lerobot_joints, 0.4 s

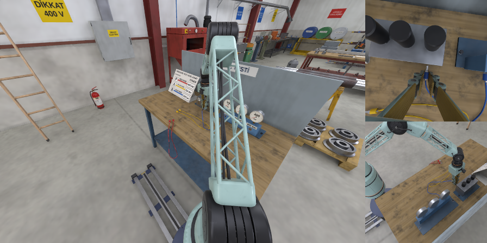R joints 44 52 77 -7 47 50, 702 -691 69, 0 -12 -99, -100 -1 0, 15. Torso joints 155. Base. Camera 46 154 716, 60 -50 -62, -65 -76 0
{"j1.pos": 44.0, "j2.pos": 52.3, "j3.pos": 76.6, "j4.pos": -7.2, "j5.pos": 46.6, "j6.pos": 50.4, "grip.pos": 9, "t1.pos": 155.0, "forward.pos": 0.0, "left.pos": 0.0, "turn_left.pos": 0.0}

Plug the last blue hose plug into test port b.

{"j1.pos": 44.9, "j2.pos": 53.2, "j3.pos": 74.4, "j4.pos": -6.5, "j5.pos": 47.5, "j6.pos": 49.0, "grip.pos": 0, "t1.pos": 155.0, "forward.pos": 0.0, "left.pos": 0.0, "turn_left.pos": 0.0}
